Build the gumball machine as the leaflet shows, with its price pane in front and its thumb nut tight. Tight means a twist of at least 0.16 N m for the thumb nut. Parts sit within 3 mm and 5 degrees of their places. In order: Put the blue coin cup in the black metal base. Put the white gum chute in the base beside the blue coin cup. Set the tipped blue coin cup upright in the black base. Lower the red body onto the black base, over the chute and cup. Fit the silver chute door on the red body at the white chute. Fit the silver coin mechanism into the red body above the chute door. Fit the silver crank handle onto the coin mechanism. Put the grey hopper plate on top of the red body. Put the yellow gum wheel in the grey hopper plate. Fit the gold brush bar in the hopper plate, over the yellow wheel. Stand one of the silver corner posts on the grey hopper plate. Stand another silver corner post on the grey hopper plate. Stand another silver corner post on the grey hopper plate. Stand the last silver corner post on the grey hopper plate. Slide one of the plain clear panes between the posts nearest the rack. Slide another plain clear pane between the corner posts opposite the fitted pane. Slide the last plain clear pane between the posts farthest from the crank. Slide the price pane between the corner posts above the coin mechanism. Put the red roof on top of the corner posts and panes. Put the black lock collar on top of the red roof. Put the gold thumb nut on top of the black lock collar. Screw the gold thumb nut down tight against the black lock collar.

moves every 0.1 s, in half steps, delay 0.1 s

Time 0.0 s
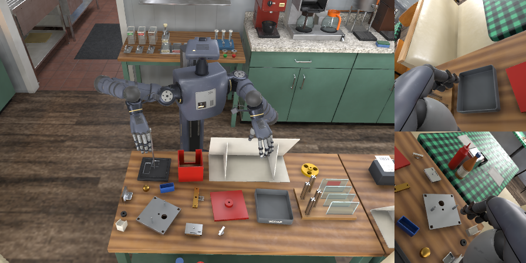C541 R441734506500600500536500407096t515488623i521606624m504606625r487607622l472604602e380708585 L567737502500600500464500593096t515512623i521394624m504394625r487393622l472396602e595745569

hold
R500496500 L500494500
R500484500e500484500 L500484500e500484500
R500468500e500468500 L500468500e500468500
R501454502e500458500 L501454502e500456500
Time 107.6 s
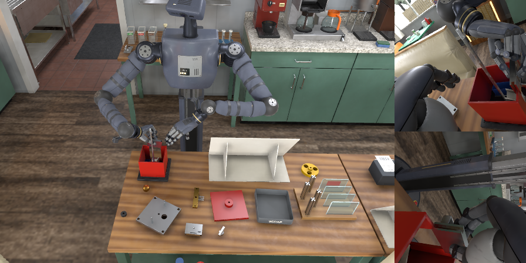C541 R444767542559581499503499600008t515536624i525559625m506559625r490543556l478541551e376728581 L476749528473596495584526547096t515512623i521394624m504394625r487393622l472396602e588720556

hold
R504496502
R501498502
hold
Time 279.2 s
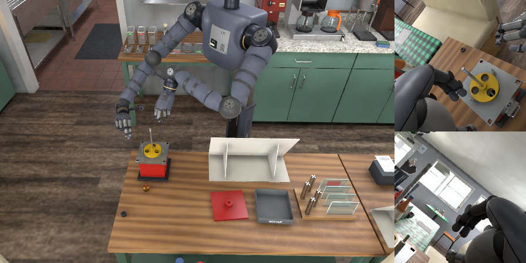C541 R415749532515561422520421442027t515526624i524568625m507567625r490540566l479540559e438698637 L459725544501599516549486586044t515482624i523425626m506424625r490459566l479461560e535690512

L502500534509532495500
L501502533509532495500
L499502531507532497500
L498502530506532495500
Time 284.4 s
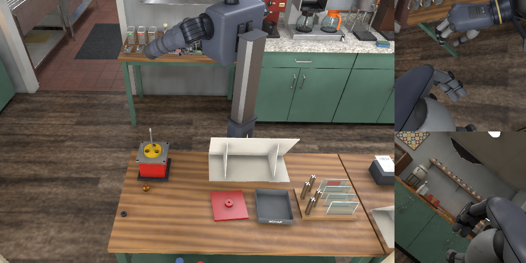C541 R459748759421560488442421482027t515526624i524568625m507567625r490540566l479540559e564698734 L484726714521596484553475419044t515483624i523425626m506424625r490459566l479461560e435688642

B530500500
B539500500
B547500500
B553500500
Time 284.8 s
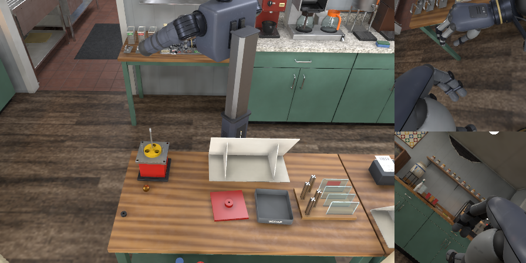C541 R449749773421561488442421482027t515526624i524568625m507567625r490540566l479540559e553698747 L473726728521596484553474419044t515483624i523425626m506424625r490459566l479461560e424688654

B558500500
B562500500
B564500500
B564500500
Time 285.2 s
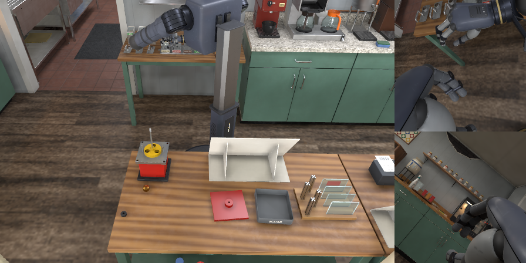C541 R431749793421561488442421482027t515526624i524568625m507567625r490540566l479540559e536698768 L455726748521596483553474419044t515483624i523425626m506424625r490459566l479461560e407688675

B563500499
B561500499
B557500500
R502498499 B552500500
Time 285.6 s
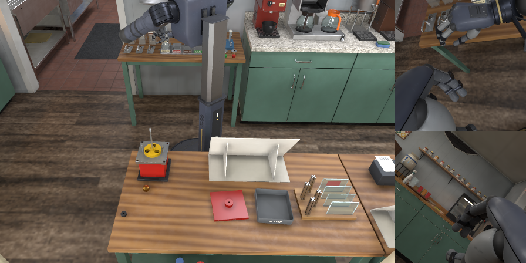C541 R414749815421561488441421482027t515526624i524568625m507567625r490540566l479540559e519698788 L438726770522596483553474419044t515483624i523425626m506424625r490459566l479461560e390688696

B545500500
B537500500
B529500500
B520500500
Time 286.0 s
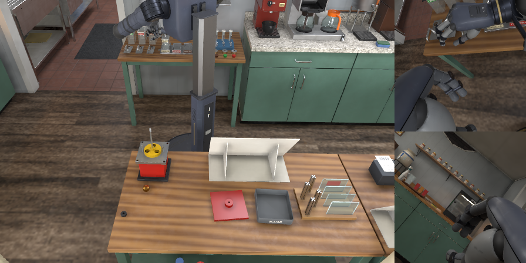C541 R403750828422561488441421482027t515526624i524568625m507567625r490540566l479540559e508698801 L427726783522596483552474419044t515483624i523425626m506424625r490459566l479461560e379688709

B510500500
B502500502
B500500509
B502500519
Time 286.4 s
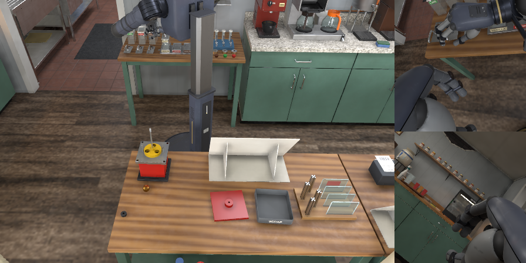C541 R401749829422561487442421482027t515526624i524568625m507567625r490540566l479540559e505698804 L425726784522596483553474419044t515483624i523425626m506424625r490459566l479461560e377688710

B503500529
R493504501 B504500537
R494502499500498500500 B506500545
L497500497 B507500553
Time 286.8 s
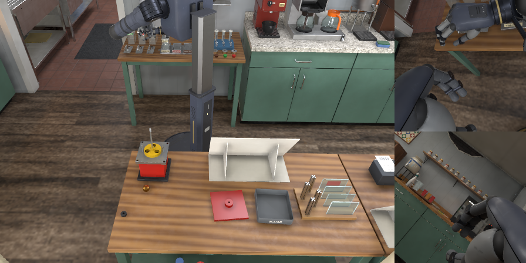C541 R385749820423561478444421475027t515526624i524568625m507567625r490540566l479540559e491698806 L414726778523596486562474426044t515483624i523425626m506424625r490459566l479461560e375688699

R497498497 B507500560
B507500565
B508501570
B509501574
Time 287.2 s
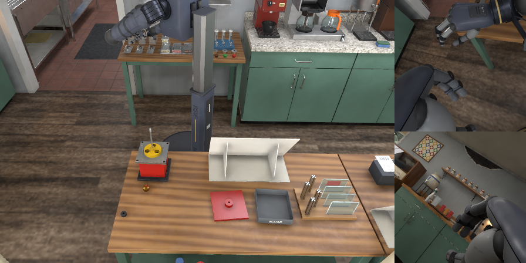C541 R359749799429560463451421464027t515526624i524568625m507567625r490540566l479540559e466698806 L396726763526596491575474439044t515483624i523425626m506424625r490459566l479461560e373688678

B509501577
B509501579
B510501580
B510501580
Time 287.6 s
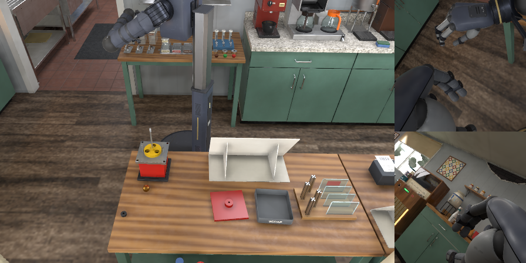C541 R335749767440560447461421454027t515526624i524568625m507567625r490540566l479540559e437698801 L379726742527596497588474459044t515483624i523425626m506424625r490459566l479461560e377688654

B509501578
B509501575
B509501572
B508501567
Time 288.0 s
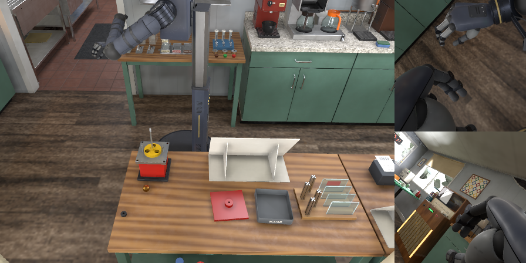C541 R319749732454561435472421446027t515526624i524568625m507567625r490540566l479540559e410698788 L368726718527596504595474481044t515483624i523425626m506424625r490459566l479461560e387688632

B507501562
B507501555
B506500548
B505500540
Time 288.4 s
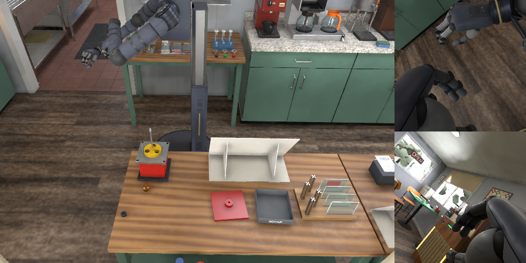C541 R313749704466561428482421442027t515526624i524568625m507567625r490540566l479540559e393698775 L363726699526596509597474498044t515483624i523425626m506424625r490459566l479461560e397688617

R501500504 B504500532
B502500523
B501500514
R503498503 L501498504
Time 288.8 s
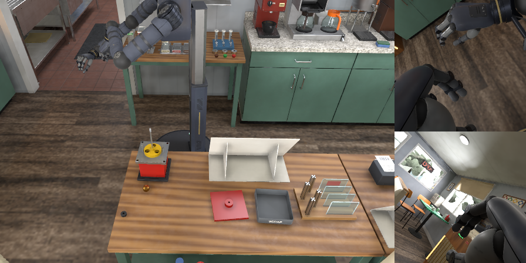C541 R311749692472561426487421440027t515526624i524568625m507567625r490540566l479540559e386698769 L362726690525596510596474505044t515483624i523425626m506424625r490459566l479461560e402688612

L501500504
hold
hold
hold
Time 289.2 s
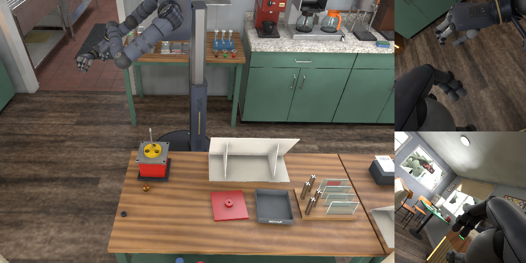C541 R312749692472560426487421441027t515526624i524568625m507567625r490540566l479540559e386698769 L362726691525596510596474505044t515483624i523425626m506424625r490459566l479461560e402688612

hold
R500502500 L500502500
R500506500e500506500 L500506500e500506500
R500512500e500514503 L500512500e500514500
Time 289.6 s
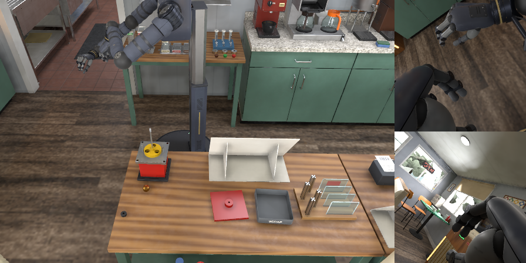C541 R312750692472560426487421441027t515526624i524568625m507567625r490540566l479540559e386698769 L362727691525596510597474505044t515483624i523425626m506424625r490459566l479461560e402689612

R500520500e500520503 L500518500e500520500
R500526500e501526502 L500526500e500526500
R500530500e501532502 L500532500e500532500
R500536500e500538500 L500538500e500538500
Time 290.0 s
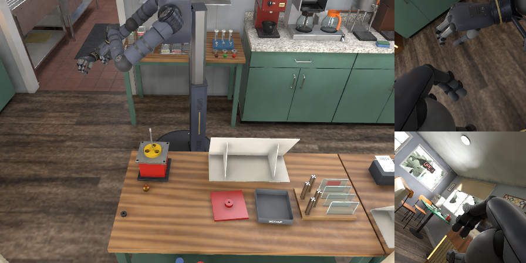C541 R312755692472561426487421441027t515526624i524568625m507567625r490540566l479540559e386704769 L362732691525596510596474505044t515483624i523425626m506424625r490459566l479461560e402695612

R500542500e500542497 L500542500e500542500
R500548500e498544491 L500548500e503544500
R500552500e500542487 L502550499e503544500
R500544500e501540494 L502544499e502542499
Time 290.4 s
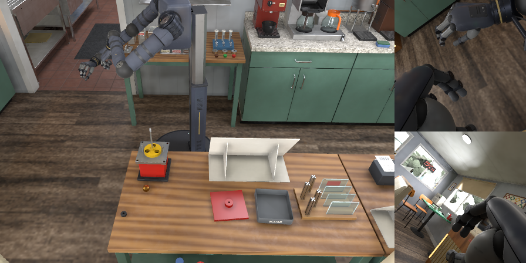C541 R312766692472560426487421441027t515526624i524568625m507567625r490540566l479540559e386714767 L362743691525596510596474505044t515483624i523425626m506424625r490459566l479461560e403704612

R500540500e499540498 L500540500e500540500
R500540500e500540500 L501540502e500540500
R500540500e500540500 L501540502e500540500
R500540500e500540500 L500538500e500540500
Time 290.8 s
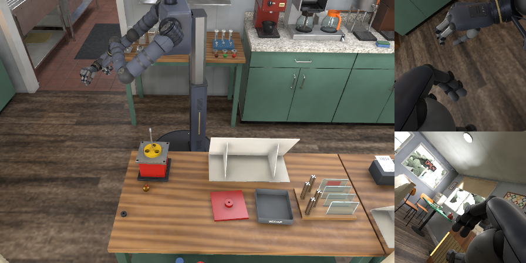C541 R312775692472560426487421441027t515526624i524568625m507567625r490540566l479540559e386723767 L363752691525596510596474505044t515483624i523425626m506424625r490459566l479461560e403713612

R500538500e501540504 L500536500e500540500
R502538499e500540503 L500540500e500540500
R500538500e501540502 L500540500e500540500
R500540500e499540498 L502540499e500540500
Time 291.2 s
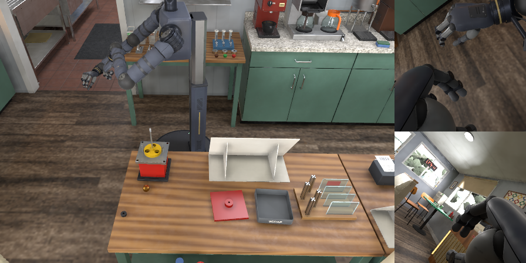C541 R312784692472560426487421441027t515526624i524568625m507567625r490540566l479540559e386732767 L362761691525596510596474505044t515483624i523425626m506424625r490459566l479461560e403722612

R500540500e500540500 L502540499e500540500
R500538500e500540503 L500538500e500540500
R500542500e500542500 L500540500e500542500
R500542500e500542500 L500542500e500542500
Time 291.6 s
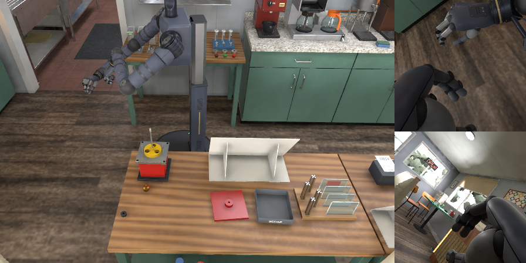C541 R312793692472561426487421441027t515526624i524568625m507567625r490540566l479540559e386741767 L363770691525596510597474505044t515483624i523425626m506424625r490459566l479461560e403732612

R500542500e502542499 L500544500e500542500
R500542500e500540500 L500542500e500540500
R500540500e500540503 L500538500e500540500
R500540500e500542500 L500540500e500542500
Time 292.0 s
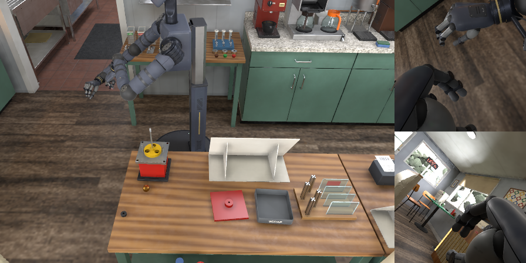C541 R312802692472560426487421441027t515526624i524568625m507567625r490540566l479540559e386750767 L362779691525596510596474505044t515483624i523425626m506424625r490459566l479461560e403741612

R501540502e501542502 L500542500e500542500
R500540500e501540502 L500540500e500540500
R500542500e500540500 L500540500e500540500
R500540500e500540500 L501540502e500540500
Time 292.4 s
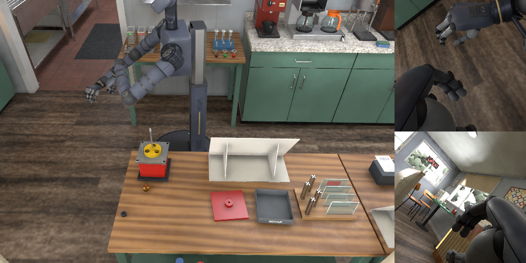C541 R312812692472561426487421441027t515526624i524568625m507567625r490540566l479540559e386759767 L362788691525596510597474505044t515483624i523425626m506424625r490459566l479461560e403750612

R500540500e500540500 L503542500e500542500
R500542500e502542499 L502542499e500542500
R500542500e502542499 L500542500e500542500
R502538499e500540503 L500538500e500540500
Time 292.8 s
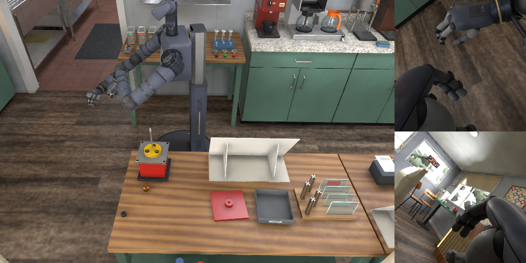C541 R312821692472560426487421441027t515526624i524568625m507567625r490540566l479540559e386768767 L363798691525596510596474505044t515483624i523425626m506424625r490459566l479461560e403759612

R502538499e500538503 L500538500e500540500
R500538500e501540502 L500538500e500540500
R500540500e500542500 L500540500e500540500
R500542500e499540498 L500542500e500540500
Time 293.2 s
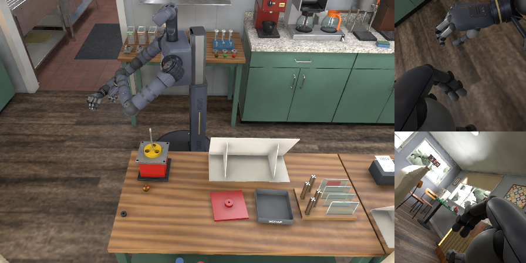C541 R312829692472560426487421441027t515526624i524568625m507567625r490540566l479540559e386777767 L363806691525596510596474505044t515483624i523425626m506424625r490459566l479461560e403768612

R500542500e499540498 L500540500e500540500
R500540500e500542500 L500540500e500540500
R500540500e501542502 L500540500e500540500
R500540500e500542500 L500542500e500542500
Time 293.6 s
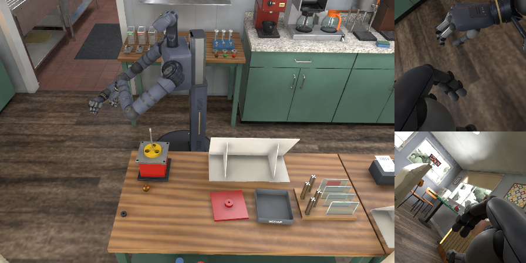C541 R312839692472560426487421441027t515526624i524568625m507567625r490540566l479540559e386786767 L363816691525596510596474505044t515483624i523425626m506424625r490459566l479461560e403777612

R500540500e501540502 L500540500e500542500
R500536500e501540507 L500536500e500540500
R500530500e501538514 L500528500e497536500
R500522500e502530512 L500522500e497528500
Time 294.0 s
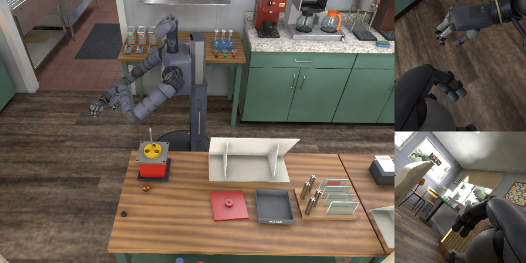C541 R312847692472561426487421440027t515526624i524568625m507567625r490540566l479540559e386795769 L362824691525596510597474505044t515483624i523425626m506424625r490459566l479461560e402786612

R500516500 L501516502
R501510502e500510500 L502510499e500510500
L502506499
R500502500
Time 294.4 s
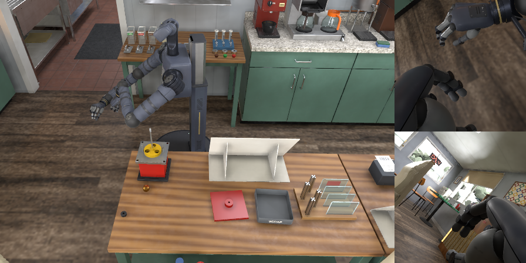C541 R312849692472561426487421441027t515526624i524568625m507567625r490540566l479540559e386798770 L363826690525596510596474505044t515483624i523425626m506424625r490459566l479461560e402789612

hold
hold
L500502500
R500504500 L500506500
R500510500e500510500 L500510500e500510500
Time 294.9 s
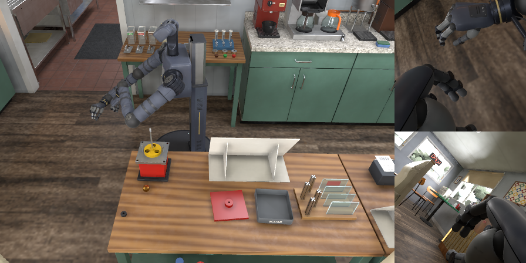C541 R312849692472560426487421441027t515526624i524568625m507567625r490540566l479540559e386798769 L363826691525596510597474505044t515483624i523425626m506424625r490459566l479461560e402789612

R500516500e500518503 L500516500e500518500
R500524500e500524503 L500522500e500524500
R500528500e500530500 L500528500e500528500
R500536500e500536500 L500536500e500536500
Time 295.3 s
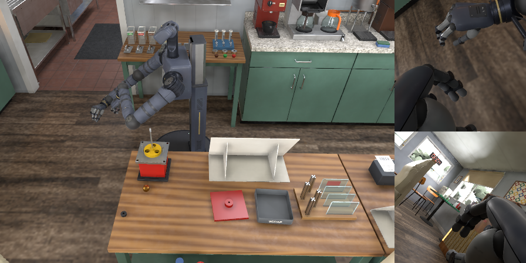C541 R312854692472560426487421441027t515526624i524568625m507567625r490540566l479540559e386803769 L363831691525596510596474505044t515483624i523425626m506424625r490459566l479461560e402794612

R500542500e500540500 L500542500e500540500
R500546500e500544497 L500546500e502544499
R500550500e500546490 L500550500e503546500
R500550500e500544490 L502550499e503546500
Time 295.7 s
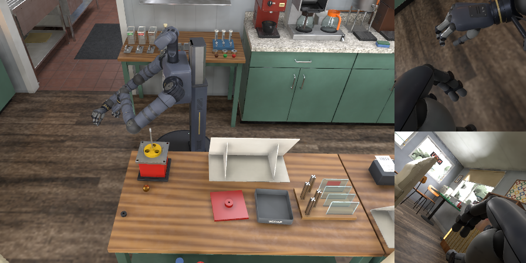C541 R312865692472560426487421441027t515526624i524568625m507567625r490540566l479540559e386813768 L362842691525596510597474505044t515483624i523425626m506424625r490459566l479461560e402803612

R502546499e501542494 L502546499e502544499
R500540500e500540500 L500542500e500540500
R500540500e500540500 L500540500e500540500
R500540500e500540500 L500538500e500540500
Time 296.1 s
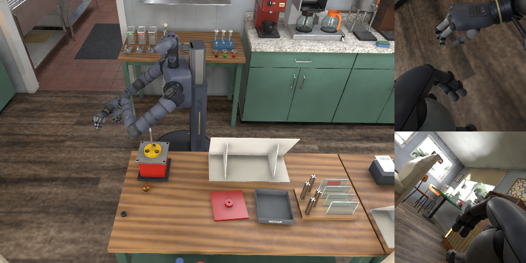C541 R312874692472560426487421441027t515526624i524568625m507567625r490540566l479540559e386822767 L363851690525596510596474505044t515483624i523425626m506424625r490459566l479461560e403813612

R500540500e500540500 L500540500e500540500
R500538500e501540502 L500538500e500540500
R500540500e500540500 L500540500e500540500
R500540500e500540500 L501540502e500540500
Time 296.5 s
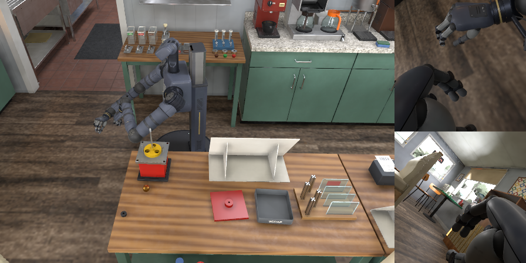C541 R312883692472560426487421441027t515526624i524568625m507567625r490540566l479540559e386831767 L362860690525596510596474505044t515483624i523425626m506424625r490459566l479461560e403822612

R500542500e500540497 L500542500e500542500
R500540500e500540500 L500540500e500540500
R500538500e500540503 L500538500e500540500
R500538500e500540503 L500538500e500540500
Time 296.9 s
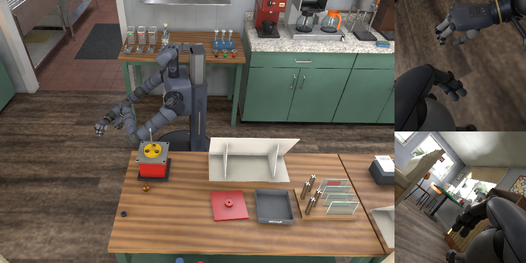C541 R312892692472560426487421441027t515526624i524568625m507567625r490540566l479540559e386840767 L362869691525596510596474505044t515483624i523425626m506424625r490459566l479461560e403831612

R500542500e502542499 L500542500e500542500
R500542500e500542500 L500542500e500542500
R500544500e499542498 L500544500e500542500
R500540500e500542500 L500540500e500542500
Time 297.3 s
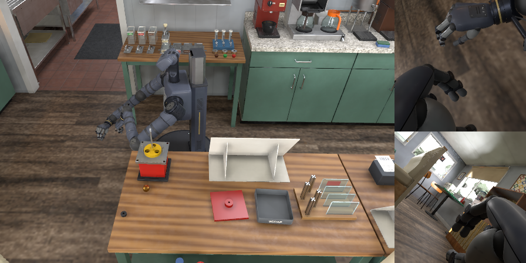C541 R312902692472560426487421441027t515526624i524568625m507567625r490540566l479540559e386849767 L362879691525596510596474505044t515483624i523425626m506424625r490459566l479461560e403840612

R500538500e501540502 L500538500e500540500
R500538500e500540503 L501538502e500540500
R500542500e500542500 L501542502e500542500
R500544500e500542497 L500544500e502542499
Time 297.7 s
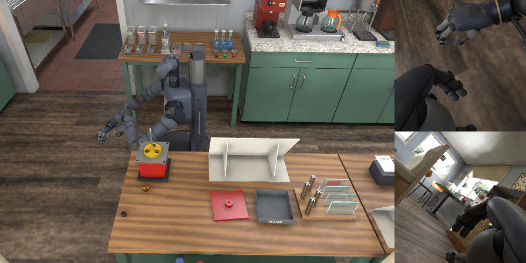C541 R312911692472560426487421441027t515526624i524568625m507567625r490540566l479540559e386858767 L363888691525596510597474505044t515483624i523425626m506424625r490459566l479461560e403849612

R500540500e500540500 L500542500e500540500
R500540500e500540500 L502540499e502540499
R500538500e500540503 L500538500e500540500
R500540500e500540503 L500540500e500540500
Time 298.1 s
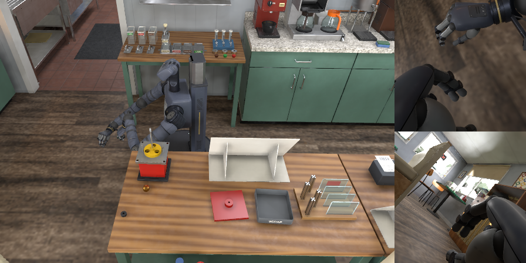C541 R312920692472560426487421441027t515526624i524568625m507567625r490540566l479540559e386867767 L363897691525596510596474505044t515483624i523425626m506424625r490459566l479461560e403858612

R500540500e501542502 L500540500e500540500
R500542500e502542499 L500542500e502542499
R500542500e500540500 L500540500e500542500
R500542500e500542503 L500540500e500542500
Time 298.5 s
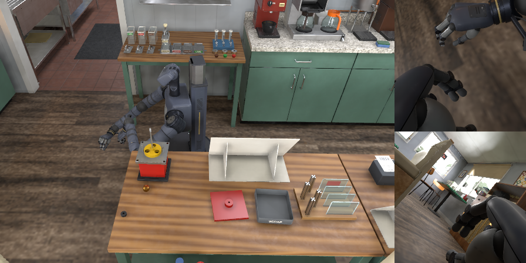C541 R312929692472561426487421441027t515526624i524568625m507567625r490540566l479540559e386877767 L363906691525596510596474505044t515483624i523425626m506424625r490459566l479461560e403867612

R500542500e501544502 L500542500e500542500
R500542500e502542499 L500544500e500542500
R500540500e500540500 L500542500e500542500
R500540500e501540502 L500540500e500542500
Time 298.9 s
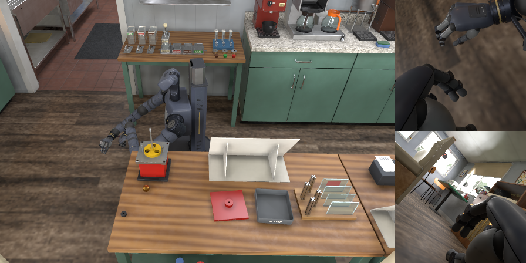C541 R312938692472560426487421441027t515526624i524568625m507567625r490540566l479540559e386886767 L363915691525596510596474505044t515483624i523425626m506424625r490459566l479461560e403877612

R500540500e500542503 L500538500e500540500
R500536500e501540507 L500536500e499540498
R500530500e501538514 L500530500e497538500
R500524500e500530510 L500524500e497530500
